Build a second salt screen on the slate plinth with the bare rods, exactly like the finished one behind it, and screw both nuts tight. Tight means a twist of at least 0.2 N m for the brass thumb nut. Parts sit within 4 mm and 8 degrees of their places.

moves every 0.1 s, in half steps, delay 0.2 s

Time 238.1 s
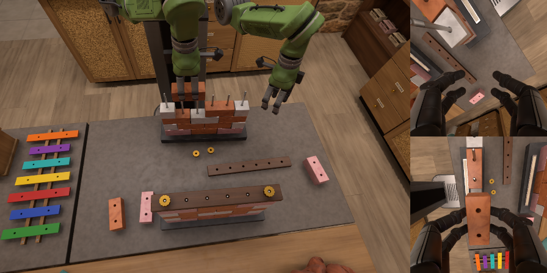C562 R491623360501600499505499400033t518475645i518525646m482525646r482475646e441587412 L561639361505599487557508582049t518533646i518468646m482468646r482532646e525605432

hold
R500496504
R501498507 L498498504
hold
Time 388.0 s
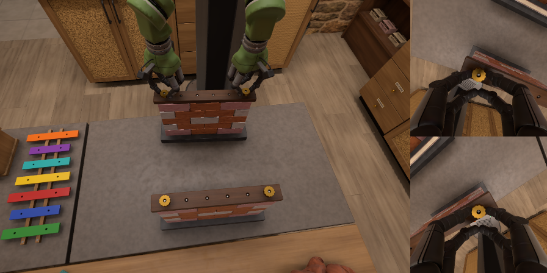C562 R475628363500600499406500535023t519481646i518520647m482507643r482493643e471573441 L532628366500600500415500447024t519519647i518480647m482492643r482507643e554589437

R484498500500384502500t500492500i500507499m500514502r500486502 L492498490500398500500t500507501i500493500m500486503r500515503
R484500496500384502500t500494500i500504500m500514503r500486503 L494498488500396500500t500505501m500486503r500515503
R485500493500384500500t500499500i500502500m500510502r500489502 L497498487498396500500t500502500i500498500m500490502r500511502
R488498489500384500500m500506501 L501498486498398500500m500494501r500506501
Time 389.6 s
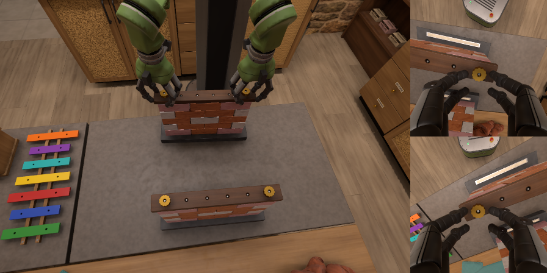C562 R472627355500600501599500489036t519474646i518526647m482526647r482474646e471582431 L537628359500600500591500542037t519526646i518474647m482475646r482526647e556571434

R514498509500386502500 L509498516500396500500
R513498513500384500500 L506500518500398500500
R511498517500384500500 L504500517500398500500
R506498520500384500500 L500498518500396500500
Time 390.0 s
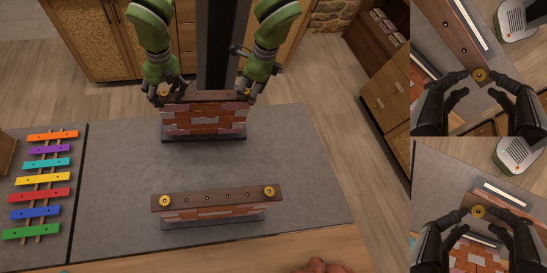C562 R476627356499600500573501568036t519474646i518526647m482526647r482474646e473585431 L539627361500600500536500593037t519526646i518474647m482475646r482526647e557571437

R501500521500384500500 L496498518500396500500
R500498518500392500500 L494500517500404500500
R499498514500434500500 L495500511500440500500
R499498506500476500500e500494502 L499500506500478500500
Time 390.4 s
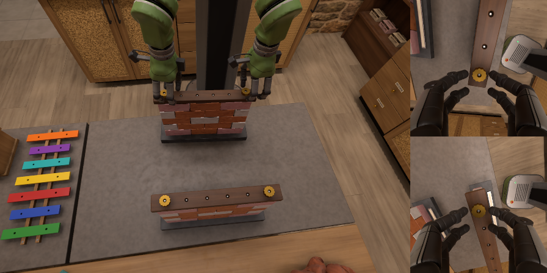C562 R477627359499600499496501600036t519474646i518526647m482526647r482474646e473589434 L539628365500600500462500592037t519526646i518474647m482474646r482526647e558574440

R500498502
Le497550485
Le497552485
L500496502500500500500
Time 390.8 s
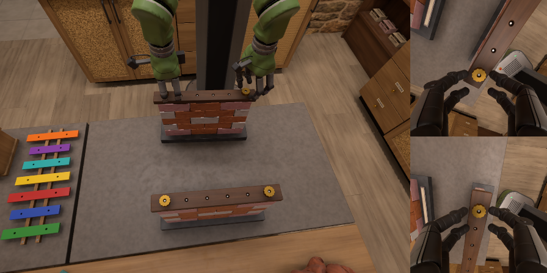C562 R477627360499600499476500597036t519474646i518526647m482526647r482474646e473589434 L539628365500600500446500584037t519526646i518474647m482474646r482526647e558574440

hold
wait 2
Rt500505500i500495500m500494500r500505500 Lt500495500i500506500m500505500r500494500
R500498502502502500500t500510500i500489500m500489500r500511500 L502500502500502500500t500489500i500511500m500511500r500489500e499508496
Rt500506500i500495500m500495500r500505500 Lt500497500i500505499m500505499r500494499e499514494
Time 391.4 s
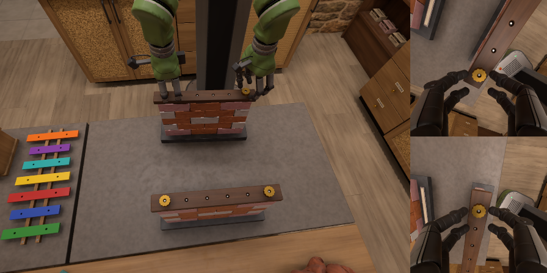C562 R477627360499600499476501597036t519474646i518526647m482526647r482474646e473589434 L539628365500600500446500584036t519526646i518474647m482475646r482526647e558573440

R500500502500506500500t500507498i500488496m500488496r500511496 L502498502500506500500t500488495i500518493m500518493r500481493
R500500498500534500500t500516493i500475489m500476489r500523489 L502498498500530500500t500479490i500530485m500529485r500471485
R499498494500566500500t500525487i500463479m500465479r500535480 L503498495500558500500t500472486i500537479m500534480r500466479
R498498489500592500500t500526486i500462478m500472482r500528483 L502498490500582500500t500474487m500523486r500477485
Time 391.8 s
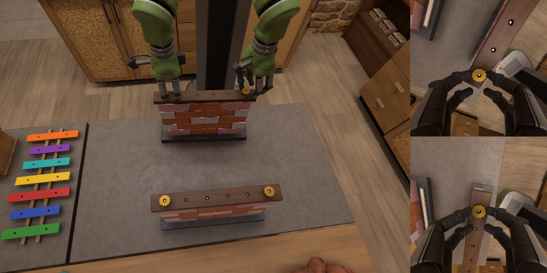C562 R477628360499600500482500598021t519482646i518519646m482513645r482486644e473588434 L539628365500600500450500587021t519519646i518482645m482489643r482510643e558576439

R496498489498606500500t500527486i500461477r500525485 L503498488500594500500t499472486i500537479m500524486r500476485
R492496488498614500500i500461478m500475485 L501498488500600500500
R490496490500614500500r500524486 L497496487498602500500
R488498491500614502500 L494498488498602500500
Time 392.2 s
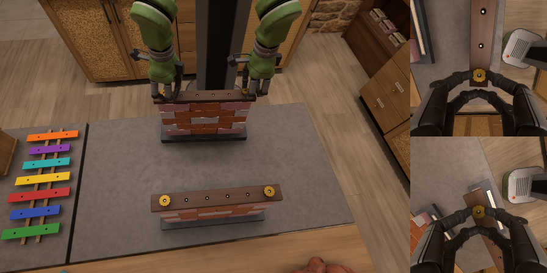C562 R477628357500600500549500587018t519483645i518517645m482505641r482495641e472584432 L540628363500600501509499600018t519518645i518483645m482495641r482505641e557578436

R485498495500614502500 L492498490500602500500
R484496498500614500500 L490498492500602500500
R484498500500616500500 L487498493500602500500
R483498504500616500500t499526487i500462479m500476485 L486496497500600500500
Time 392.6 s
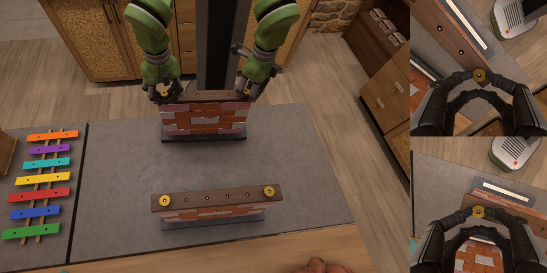C562 R473628355500600501598500520018t519483645i518517646m482504641r482495641e471579431 L538628360500600500576500565018t518517645i518483645m482495641r482505641e556581433

R484496507500614502500 L486496499500600500500
R485496511500614502500 L485496501500602500500
R487496513498614500500 L485496503500602500500
R490498516498614500500 L486496507500602500500
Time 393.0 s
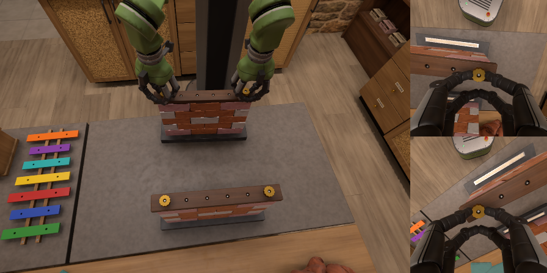C562 R470628356500600501579501439018t518483645i518517646m482505642r482495641e470575433 L535628358501600500600499496018t518517645i518483645m482495641r482505641e554584431

R494498517500616500500i500464479m500477485r500523486 L486496509500602500500t500474487i500538478
R498498518502616500500 L489498512500602500500
R500496518500616500500e500502510 L491498514500602500500e496500507
R504498519500614500500e501506513 L494498517500602500500e498496508
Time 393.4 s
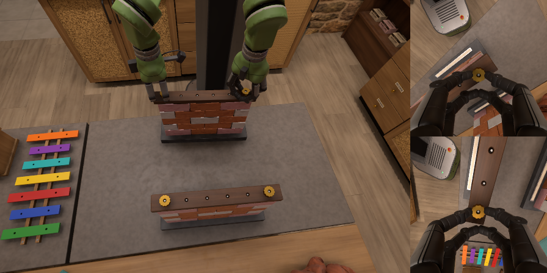C562 R468628359501600500506500400018t518483645i518517646m482505642r482495641e469571437 L532628359500600500570500429018t518517645i518483646m482495641r482505641e553587431

R508498518500614500500t501526488i499464480m500477486r500523487e503500513 L496498518500602500500e500500508
R513498515500616500500e504498509 L500500518500602500500e502502509
R515498514500616500500e507498506 L502498519500602500500
R516498510500614500500t500525488i499465481m500478487r500522487e506498501 L504500517500602500500t500475488i499537479r500476486
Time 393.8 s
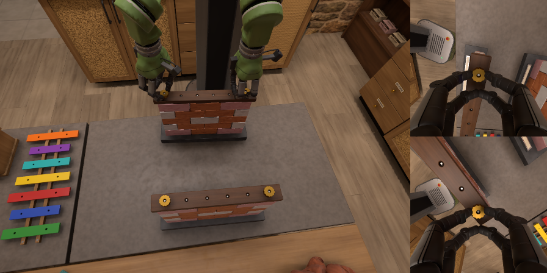C562 R470628363500600500429500429018t518483645i518517646m482505642r482495641e470572440 L531628362500600500502500400018t518517645i518483646m482495641r482505641e554587434

R519498506500614500500i499466481r500521487e507502497 L507500516500602500500e505504507
R518498500500616500500t500524488i499467482m500479487r500520488e507496495 L509498514500602500500
R517498498500608500500t500523489i499467483m500480488e506484493 L510498512500594500500i499537479m500522487
R511498498500568500500i499467483r500519489e503488495 L506498508500560500500
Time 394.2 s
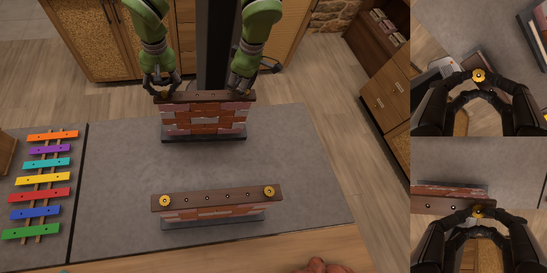C562 R473628364500600500400500507018t518483646i518517646m482505642r482495642e471572441 L532628366500600500432500426018t518517645i518483646m482495641r482505641e554589437

Lt500475488i499536480r500477486
R502498502 Lt500478490i499533483m500519490r500481489
Rt500522490i499468484m500481489 Lt500482493i499527487m500514493r500486493
Rt500517493i499475489m500485492r500514493 L500498502t500486494i499523490m500512494r500488494
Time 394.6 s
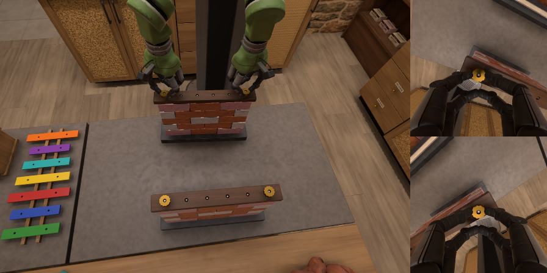C562 R475628363500600500411500547019t518483646i518518646m482505642r482495642e472570440 L533628367500600500411500455019t518517645i518483646m482495641r482505642e555591437

Rt500506498i500491497m500495498r500505498 Lt500495498i500508497m500504498r500496498
R500498502500494500500t500499500i500501500m500501500r500499500 L500498502500494500500t500500499i500500501m500500499r500500499
R495498505500466500500t500499500 L496498499500468500500t500501500i500499500m500499500r500501500
R490500506498434500500t500498500i500501500m500501500r500499500 L493498496500440500500t500501500i500499500m500499500r500501500
R485500505498410500500t500498500i500501500m500502500r500498500 L491498494500416500500t500502500i500498499m500498500r500501500
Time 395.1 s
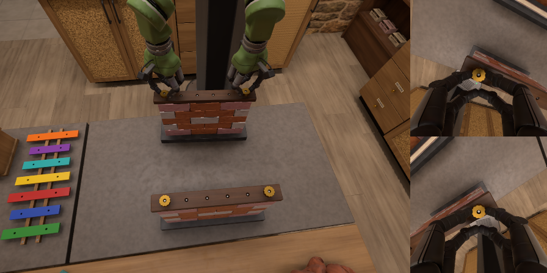C562 R475628363500600500409500542022t518482646i518520647m482507643r482493642e472571440 L533628367500600500413500451022t518519646i518481646m482493642r482507642e555590437

R481498502500394500500t500494500i500504500m500508501r500492501 L492498492500402500500t500505500i500495500m500492501r500508501
R482498498500388500500t500492500i500506499m500514502r500486502 L492498488500396500500t500508500i500493500m500487503r500514503
R482500496500386500500i500504500m500514503r500486503 L495498487500394500500t500505500i500496500m500486503r500514503
R487502493500386500500t500499501m500511503r500490503 L499498485498394500500t500501500i500498500m500489503r500511502
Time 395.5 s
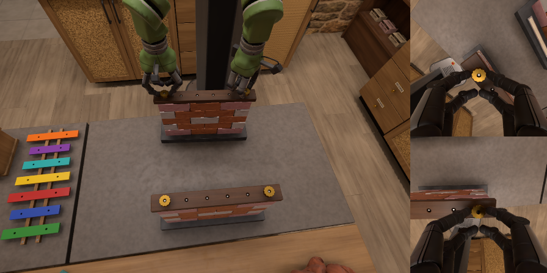C562 R472628363500600499403500474030t518477646i518523647m482512643r482488643e470574440 L531628364500600500460500408030t518523646i518477646m482488642r482511643e554586435

R490500490500386500500r500494502 L503498486498396500500r500506501
R492498488500386500500 L505498489500394500500m500496501r500504501
R495498487500386500500m500502500r500498500 L508498490500394500500
R499498485500386500500 L510498490500396500500t500500501
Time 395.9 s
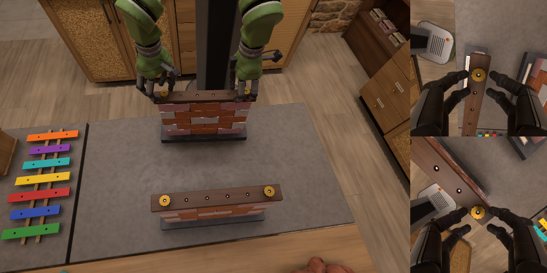C562 R469628361501600500455500410036t518474647i518526647m482524646r482476646e469577437 L531628361500600500537500407036t518526646i518474646m482476646r482524646e554581433

R503498486500386500500r500499500 L512498492500396500500
R507498487500388500500 L513498495500396500500
R509498488498388500500 L517498498498394500500
R510498490498386500500e502504490 L518498502498394500500e506494499
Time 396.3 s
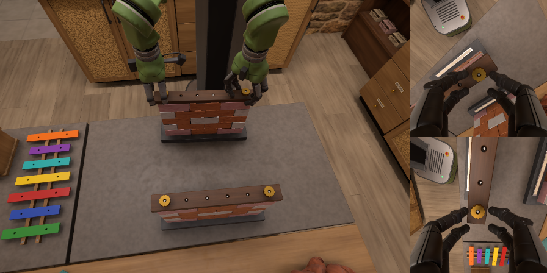C562 R469628358501600501538501407036t518474647i518526647m482526646r482475646e469578433 L533628358500600500592500460036t518526647i518474646m482474646r482525646e554576432

R513498495500386500500e502498492 L517500506500394500500e506502499
R517498498500386500500e504494491 L514500509500396500500e506506501
R518498500500386500500e503494495 L514498511500396500500e505506503
R518498504500386500500e505494497 L511498513500394500500e505506505
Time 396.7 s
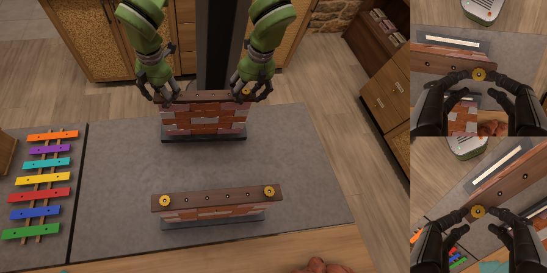C562 R471628355500600501594500466036t518474647i518526647m482526646r482474646e471578431 L537628359500600500593500537036t518526647i518474646m482474646r482526646e556575434

R517498508500386500500e505494497 L509498514500394500500e505510505
R514498511500386500500e504494499 L506498518500394500500e503514507
R513498515498386500500e504494501 L504498519500394500500e502512509
R511498517498388500500e503494507 L502498519500394500500e502512509
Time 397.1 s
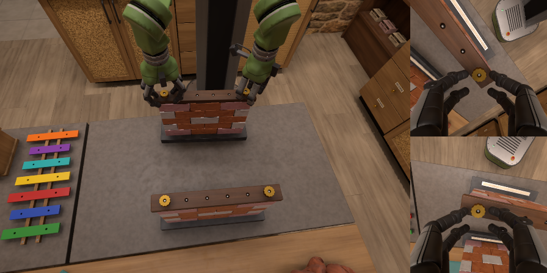C562 R475628355499600501587500548036t518474647i518526647m482526646r482474646e472577432 L539628361500600500540500592036t518526647i518474646m482474646r482526646e557578436

R508498520500388500500 L498498518500394500500e500510508
R504498519500386500500e502510502 L494498517500394500500e498510508
R500500518500394500500e500502502 L492498517500402500500e499508506
R499498512500434500500 L493500511500438500500e498504502
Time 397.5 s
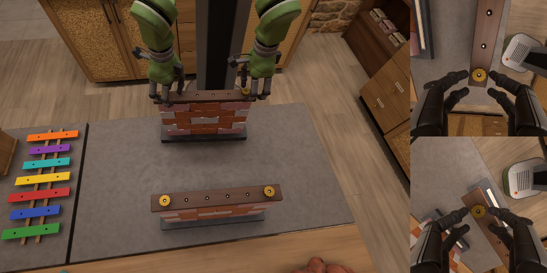C562 R477628358499600500522500598036t518474647i518526647m482526646r482474646e473579435 L539628365500600500463500593036t518526647i518474646m482474646r482526646e557580439

R498500508500474500500
hold
hold
L500498502500500500500
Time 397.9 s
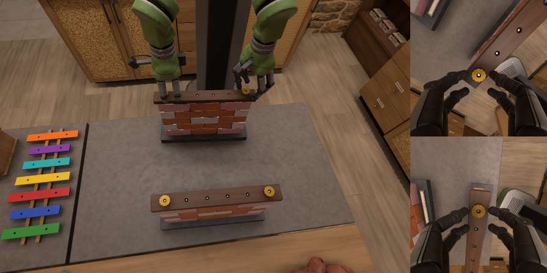C562 R477628360499600500481500598036t518474647i518526647m482526646r482474646e473579436 L538628366500600500431500573036t518526647i518474646m482474646r482526646e557580440

hold
Rt500507499i500494500m500495500r500505500 Lt500493500i500505501m500504501r500495501
R502498502498502500500t500511499i500489500m500489500r500510500 Lt500488500i500510501m500510501r500490501
Rt500505499i500494499m500494499r500505499 L502498502500502500500t500498499i500502500m500502500r500498500
Rt500512496i500482493m500482494r500518494 Lt500492497i500511496m500511496r500489496
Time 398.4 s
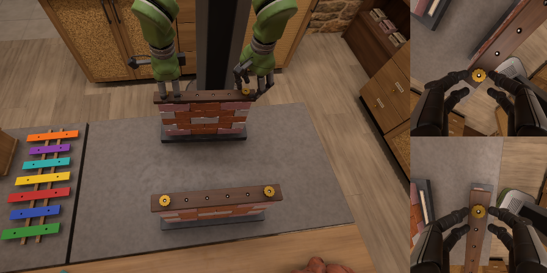C562 R477628360499600500482500598025t518480646i518521647m482522647r482479646e473579436 L538628366500600500431500573026t518520647i518478647m482478647r482522647e557580440

R500498500500520498500t500522490i500469484m500471485r500529485 L502498498500518500500t500483492i500523489m500522489r500478489
R499498494500550498500t500527485i500462478m500467480r500533480 L505498497500548500500t500474488i500535482m500533482r500467482
R498498489500580500500t500527486i500464479m500478486r500522487 L506498491500576500500t500473486i500536480m500528484r500472484
R497496487500602500500t500528486i500461478m500476486r500523487 L507498487500594500500t500471485i500538479m500523487r500477487
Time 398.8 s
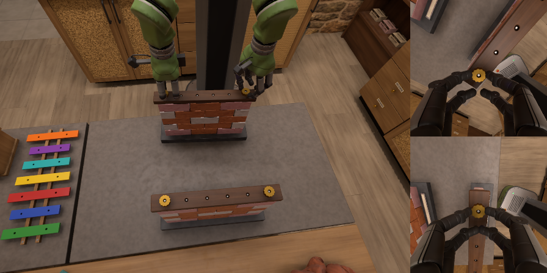C562 R477628359500600500499500600019t518483646i518518646m482505640r482495640e473578436 L539628366500600500445500583020t518518646i518482645m482494640r482505640e557581439

R494496488500612500500 L503498486500604500500i500537479
R490496490500614500500 L501498486500608500500
R487496493500614500500r500524486 L497498487500608502500r500477486
R485496495500614500500 L494498488500608502500
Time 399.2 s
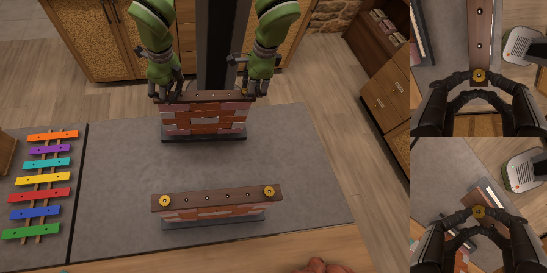C562 R476628356500600500571500571019t518483646i518518646m482505641r482495641e472573434 L540628362500600501516499599019t519518646i518483645m482495641r482505641e557584435

R484496498500614500500t501527486i500463479m500478486r500523486e494496492 L490498490498608500500e497506487
R483496502500616500500t501527487i500463480m500478487r500522487 L488498491498608500500
R484496507500616500500 L485496493500608500500
R486496509500616500500t500526488i500464481m500479488r500521488 L485496495500608502500t500472486i500536480
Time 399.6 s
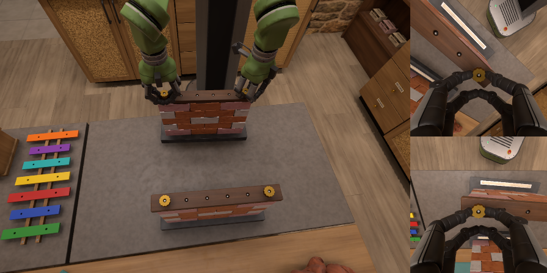C562 R472628355500600500600500494019t518483646i518518646m482505641r482495641e471570433 L538628359500600500582499557019t519517646i518483645m482495641r482505641e556585432

R487496511500614500500t500525488i500465481m500480488r500520488 L484496498500608502500e492504488
R490496516500614500500i500466482m500481489r500519489 L483496502500608500500e492500492
R492498517500616498500t500524489i500467483m500482490r500518490e497488503 L483496504500608500500t499473486m500522487r500478487e493500496
R496498520500616498500t500523489i500468484r500517491 L484496509500608502500
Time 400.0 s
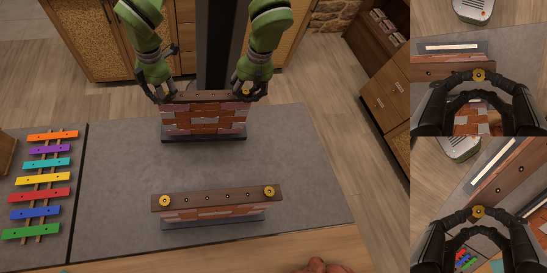C562 R469628357500600500561500421019t518483646i518518646m482505641r482495641e469566435 L535628358500600501598500480019t519517646i518482645m482495641r482505641e554587430

R500496520500614498500m500483490 L485496513500608502500i501535481m500521488
R504496519500614500500i500469485m500483491r500516491e502544511 L488498516500610502500e498496510
R506496518500616500500t500522490m500484491e503560507 L490498518500610500500e499486514
R508496518500616498500e503532507 L494496519500608500500t500474487i501535481r500479488e499490514
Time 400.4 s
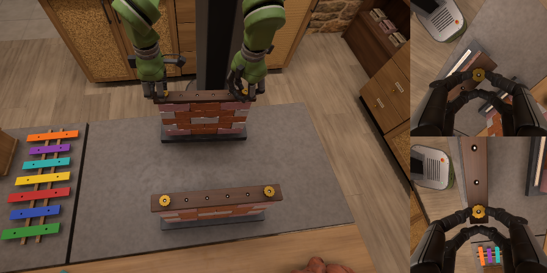C562 R468628361500600500480500402019t518483646i518518646m482505642r482495641e469568438 L531628360500600500553500415019t519517646i518482645m482495641r482505641e553588431

R513496515500614498500e503506507 L496498520500608500500e500500510
R516498512500614500500e505504505 L500498518500608500500e502500511
R517498508500614500500e506500501 L504496519500608500500e504502509
R519498506500614500500i500470486m500485492r500515492e506500499 L508498518500608500500t499475488i501534482m500520488r500480488e504508511
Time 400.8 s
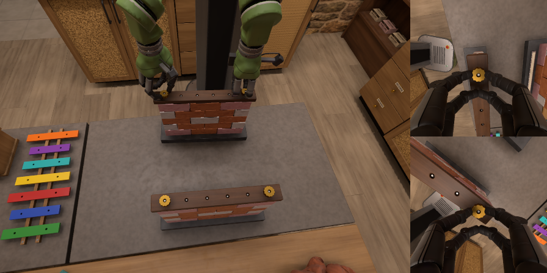C562 R471628363500600500413500451019t518483646i518518646m482505642r482495641e470573441 L531628364500600500476500403019t519517646i518482645m482495641r482505641e554587435

R520498502500616500500e507492497 L511498515500608500500e505516507
R519498498498616500500 L513498513500608500500e504520501
R515498497498590500500t501521491 L512498509500584500500
R506498499500544500500t501520491i499470486r500514492 L507498506500542500500i501533483m500519489r500481489
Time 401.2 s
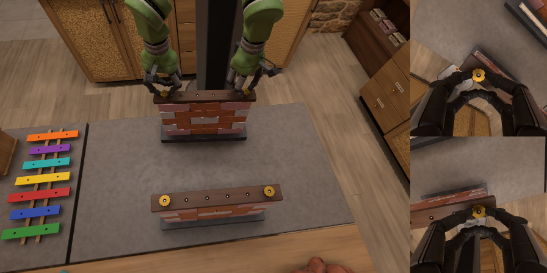C562 R475628364500600499406500533019t518483646i518518646m482505642r482495642e472571441 L533628367500600500413500450019t518517646i518482646m482495641r482505641e555590437

Ri499471486m500486493r500514493 Li501533483
Rt500519491m500487493r500513493 Lt500478490i501530486m500516492r500484491
Ri499472487 Lt500484494i501521492m500507497r500493497
Rt500510496i500485495m500493497r500507497 Lt500492497i501511496m500504498r500496498
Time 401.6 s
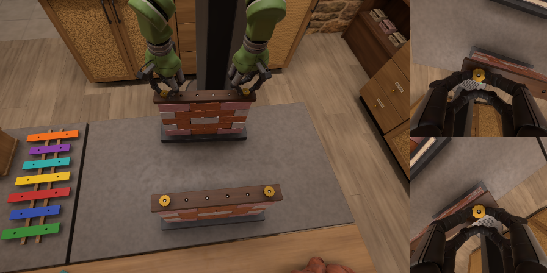C562 R475628363500600500414500551019t518483646i518518646m482505642r482495642e472570441 L533628367500600500406500467020t518517646i518482646m482494642r482505642e555591437

Rt501500500i500499500m500499500r500501500 Lt500499500i500501500m500501500r500499500
R497498503500482500500t500499500i500501500m500501500r500499500 L498500502500482500500t500500499i500499500m500500499r500500499
R493500505500452500500t500499500i500501500m500501500r500499500 L492500498500450500500t500501500i500499500m500499500r500501500
R487500505500422500500t500498500i500501500m500502500r500498500 L491500496500420500500t500501499i500499499m500499499r500501499
R483500504500402500500t500498500i500502500m500502500r500498500 L490498492500402500500t500502500i500498500m500498500r500502500
R483500502500394500500t500492500i500507499m500512502r500488502 L490498490500392500500t500506500i500493500m500489502r500512502
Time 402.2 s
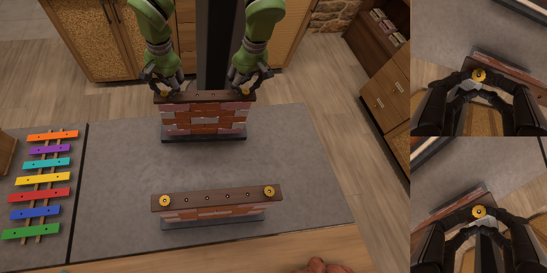C562 R474628363500600499404500529024t518481646i518521647m482508643r482493642e471572441 L532628366500600500417500445024t518520646i518480646m482492642r482507642e555589437

R484498500500390500500t500491500m500514503r500486503 L492498488500388500500t500507501m500486504r500515504
R484498496500390500500t500495500i500503500m500513503r500487503 L495498487500388500500t500504501i500496501m500487504r500514504
R485498493500390500500t500499500m500509502r500491502 L499498485498388500500t500501500m500491502r500509502
R490500492500390500500t500502500e496504489 L504498484498388500500i500501500m500495501r500505501e499482485
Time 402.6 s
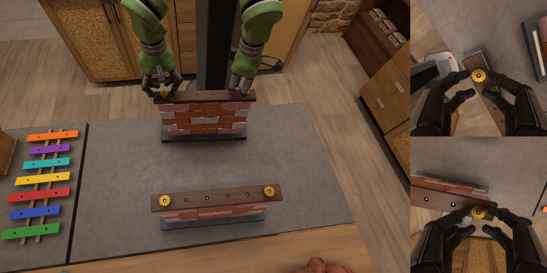C562 R471628363500600499412500452038t518473647i518527646m482519645r482481645e470575440 L531628363500600501482501402037t518526647i518474646m482482645r482519645e554583435

R492498488500390500500r500497501 L507498485500386500500m500497501e499484485
R495498487500390500500 L511498488500386500500
R499496485498390500500 L512498490500388500500
R503498486498388500500 L514496493500388500500
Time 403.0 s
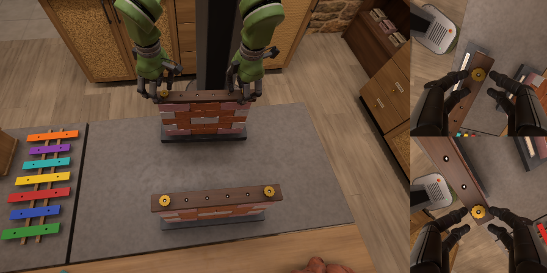C562 R469628361501600500465500406037t518474647i518526647m482525646r482475646e469576438 L531628360500600500553500415036t518526646i518474647m482475646r482525646e554580433

R505498487500390500500 L515498497500388500500
R509498488500390500500 L518498500498388500500
R512498490500390500500 L518498504500388500500
R514498493498390500500 L517500508500388500500
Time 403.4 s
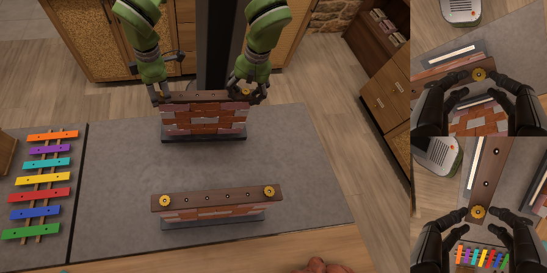C562 R469628357501600501554500416036t518474647i518526647m482525646r482474647e469578433 L535628358500600500600500493036t518526646i518474646m482474647r482525646e555575433

R515498495498390500500 L514500509500388500500
R516498500498390502500 L511498513500388500500
R518498502500390500500 L511498517500388500500
R515498505500390500500 L508498520500388500500
